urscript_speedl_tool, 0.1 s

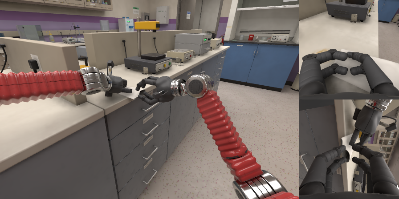R -29 236 547, -79 31 54, -25 -95 18, 15, tips 18 -15 146, 18 15 146, -18 15 146, -18 -15 147. L -125 247 634, 25 41 88, 96 0 -28, 0, tips 0 0 147, 18 -11 108, -18 -11 108, -18 11 108. Camera 1203, 0 45 89, 100 0 0

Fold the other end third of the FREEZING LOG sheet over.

speedl(in_tool([0.009, 0.025, -0.067, -0.07, 0.10, 0.64]), a=5) # right
rq_move(225) # right
set_thumb([0.000, 0.000, 0.000]) # right
set_index([0.000, 0.000, 0.000]) # right
set_middle([0.000, 0.000, 0.000]) # right
set_ring([0.000, 0.000, 0.000]) # right
speedl(in_tool([0.000, 0.000, 0.000, 0.00, 0.00, 0.00]), a=5) # left
rq_move(255) # left
set_thumb([0.000, 0.000, 0.000]) # left
set_index([0.000, 0.000, 0.000]) # left
set_middle([0.000, 0.000, 0.000]) # left
set_ring([0.000, 0.000, 0.000]) # left
